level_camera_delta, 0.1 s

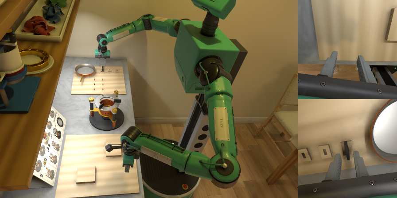R -230 949 1458, 0 100 0, -99 0 -17, 26. L 30 914 569, 0 100 -1, 2 1 100, 42. Base. Camera 1015, 9 65 76, 99 -14 0

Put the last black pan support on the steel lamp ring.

R500503501 L500500500 B500500500
